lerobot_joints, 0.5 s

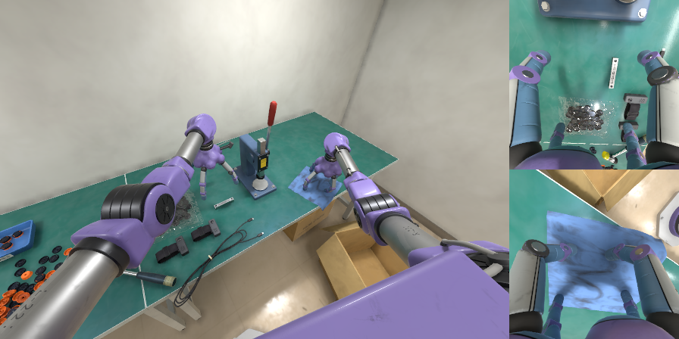R joints 38 29 45 56 -106 -75, 633 -592 17, -1 -1 -100, 3 100 -1, 136, tips 0 -55 179, 42 -1 178, 1 100 178, -115 0 177. L joints 68 -23 17 25 -105 115, 736 -40 148, 0 0 -100, -49 -87 0, 195, tips 0 110 179, 110 0 179, 0 -110 179, -110 0 179. Camera 97 -26 784, 68 -23 -69, -32 -95 0
{"right_j1.pos": 38.3, "right_j2.pos": 29.4, "right_j3.pos": 45.0, "right_j4.pos": 55.7, "right_j5.pos": -106.1, "right_j6.pos": -74.8, "right_grip.pos": 69, "right_thumb_x.pos": 0.0, "right_thumb_y.pos": -55.1, "right_thumb_z.pos": 178.6, "right_index_x.pos": 41.6, "right_index_y.pos": -0.7, "right_index_z.pos": 178.0, "right_middle_x.pos": 0.5, "right_middle_y.pos": 100.1, "right_middle_z.pos": 178.5, "right_ring_x.pos": -114.8, "right_ring_y.pos": 0.0, "right_ring_z.pos": 176.6, "left_j1.pos": 68.3, "left_j2.pos": -23.0, "left_j3.pos": 16.8, "left_j4.pos": 24.6, "left_j5.pos": -104.9, "left_j6.pos": 115.5, "left_grip.pos": 100, "left_thumb_x.pos": 0.0, "left_thumb_y.pos": 109.8, "left_thumb_z.pos": 178.8, "left_index_x.pos": 109.9, "left_index_y.pos": 0.0, "left_index_z.pos": 178.8, "left_middle_x.pos": 0.0, "left_middle_y.pos": -109.9, "left_middle_z.pos": 178.8, "left_ring_x.pos": -109.9, "left_ring_y.pos": 0.0, "left_ring_z.pos": 178.8}

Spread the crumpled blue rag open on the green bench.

{"right_j1.pos": 38.7, "right_j2.pos": 27.8, "right_j3.pos": 44.5, "right_j4.pos": 54.8, "right_j5.pos": -105.8, "right_j6.pos": -60.8, "right_grip.pos": 69, "right_thumb_x.pos": 0.0, "right_thumb_y.pos": -54.3, "right_thumb_z.pos": 178.8, "right_index_x.pos": 42.5, "right_index_y.pos": 0.1, "right_index_z.pos": 178.7, "right_middle_x.pos": 0.0, "right_middle_y.pos": 99.5, "right_middle_z.pos": 178.7, "right_ring_x.pos": -114.7, "right_ring_y.pos": 0.0, "right_ring_z.pos": 176.6, "left_j1.pos": 69.0, "left_j2.pos": -23.0, "left_j3.pos": 15.5, "left_j4.pos": 24.6, "left_j5.pos": -104.0, "left_j6.pos": 115.2, "left_grip.pos": 100, "left_thumb_x.pos": 0.0, "left_thumb_y.pos": 109.8, "left_thumb_z.pos": 178.8, "left_index_x.pos": 109.9, "left_index_y.pos": 0.0, "left_index_z.pos": 178.8, "left_middle_x.pos": 0.0, "left_middle_y.pos": -109.9, "left_middle_z.pos": 178.8, "left_ring_x.pos": -109.9, "left_ring_y.pos": 0.0, "left_ring_z.pos": 178.8}
